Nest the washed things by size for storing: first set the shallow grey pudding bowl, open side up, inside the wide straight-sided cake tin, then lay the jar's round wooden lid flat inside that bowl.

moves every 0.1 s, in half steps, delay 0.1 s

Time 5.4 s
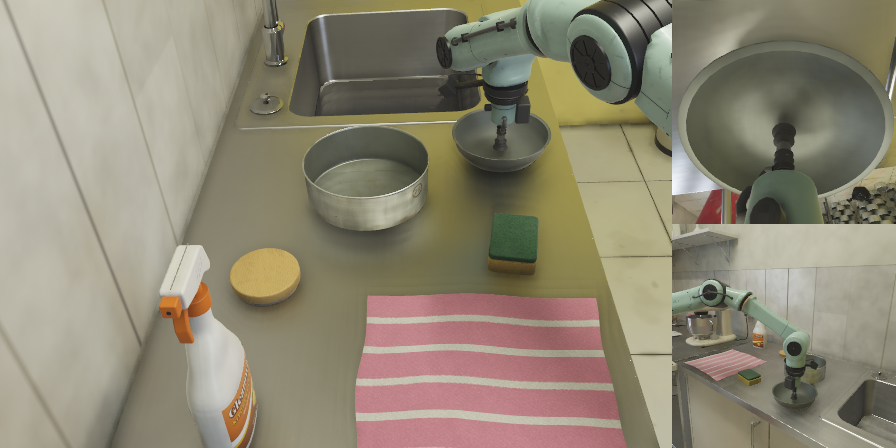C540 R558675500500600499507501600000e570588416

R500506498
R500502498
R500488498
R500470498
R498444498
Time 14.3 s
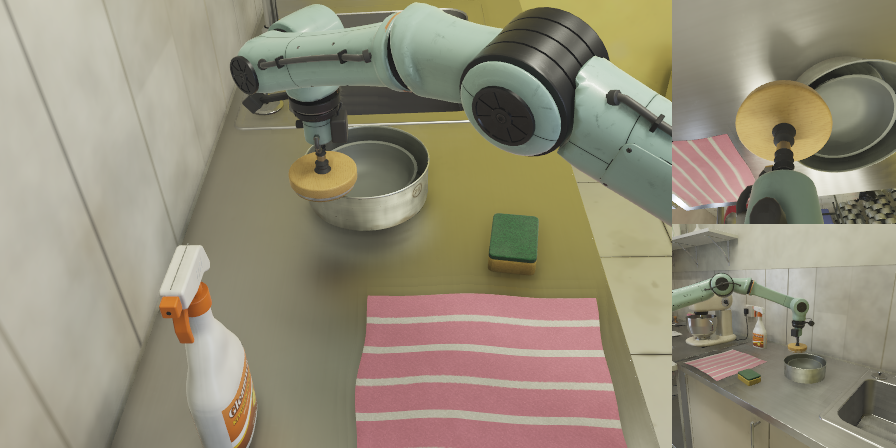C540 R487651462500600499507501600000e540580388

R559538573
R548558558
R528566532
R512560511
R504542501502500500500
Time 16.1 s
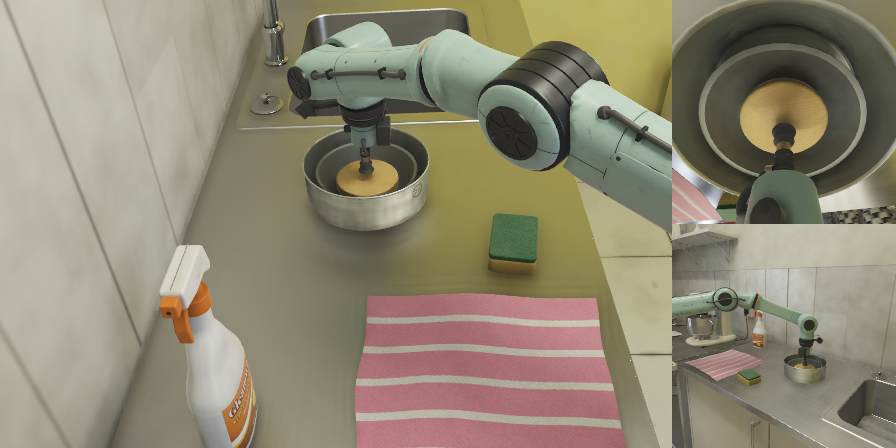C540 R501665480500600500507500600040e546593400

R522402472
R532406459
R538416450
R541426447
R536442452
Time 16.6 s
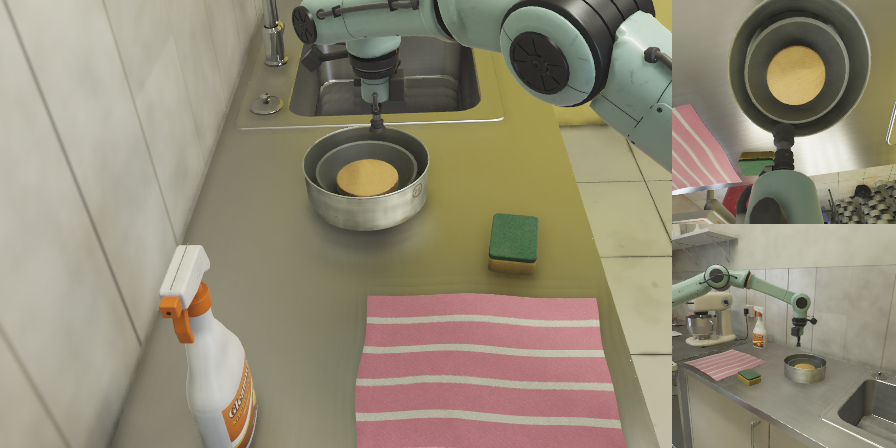C540 R507641471499600500507500600040e549568391

R528460463
R516480479
hold
hold
R502496498
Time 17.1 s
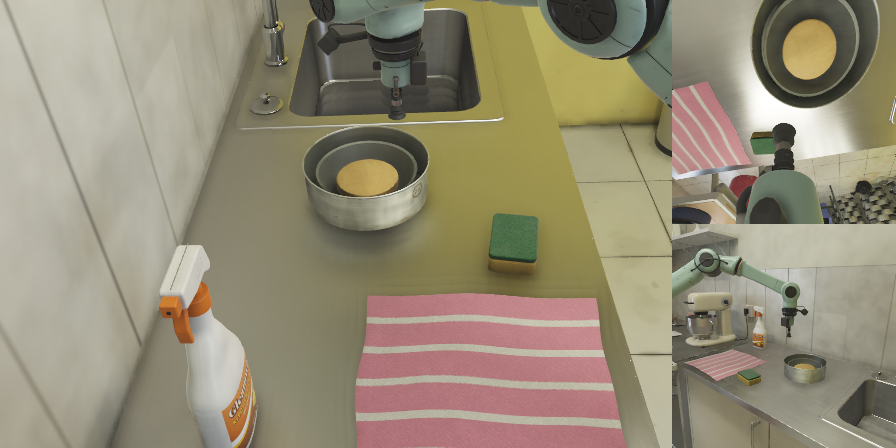C540 R513633464500600500507500600040e553556383

hold
hold
hold
R503496496
hold
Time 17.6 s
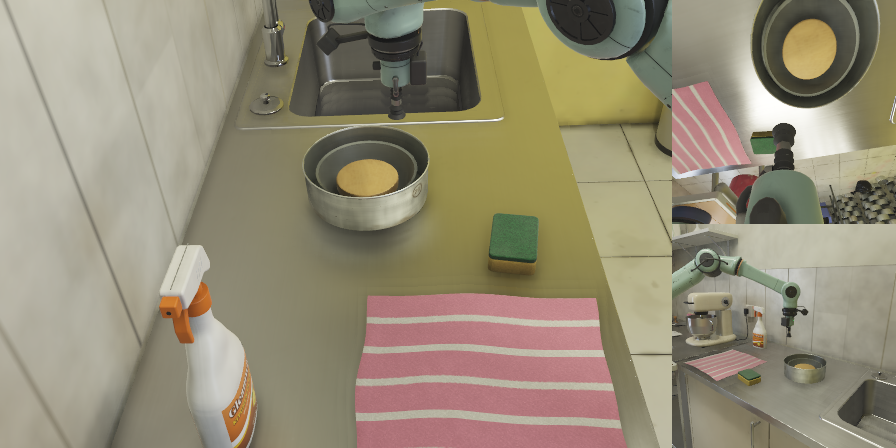C540 R513633464500600500507500600040e553556383

hold
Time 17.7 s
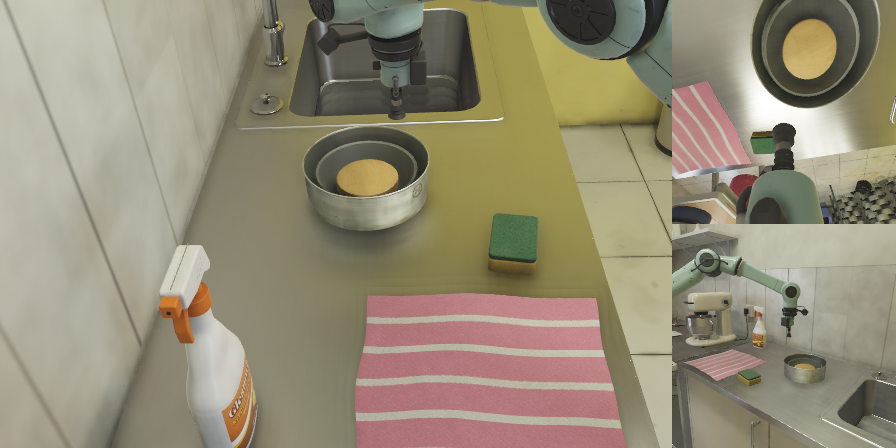C540 R513633464500600500507500600040e553556383

R502496498
hold
hold
hold
hold
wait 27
done
